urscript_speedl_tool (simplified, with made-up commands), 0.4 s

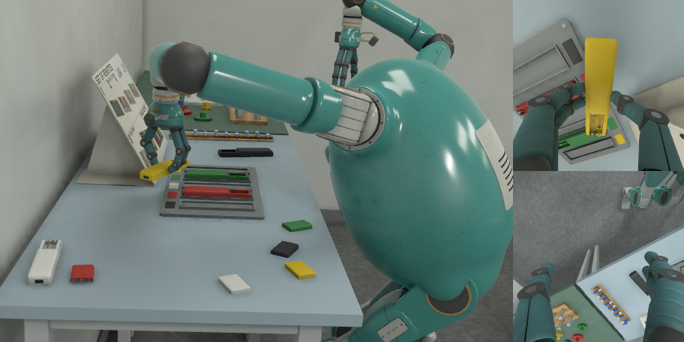R 284 307 1999, 0 100 0, -42 0 -91, 126, tips 0 -75 146, 12 74 147, -12 74 147. L -188 454 1514, -1 100 0, -91 -1 42, 33, tips 0 25 145, 12 -25 146, -12 -25 146. Base. Camera 537, 2 29 96, 100 -6 0

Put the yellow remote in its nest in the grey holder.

right: speedl(in_tool([0.000, 0.000, 0.000, 0.00, 0.00, 0.00]), a=5)
right: rq_move(0)
right: set_thumb([0.000, 0.000, 0.000])
right: set_index([0.000, 0.000, 0.000])
right: set_middle([0.000, 0.000, 0.000])
left: speedl(in_tool([-0.284, -0.003, -0.002, 0.02, 0.01, 1.41]), a=5)
left: rq_move(219)
left: set_thumb([0.000, 0.000, 0.000])
left: set_index([0.000, 0.000, 0.000])
left: set_middle([0.000, 0.000, 0.000])
set_base([0.000, 0.000, 0.000])
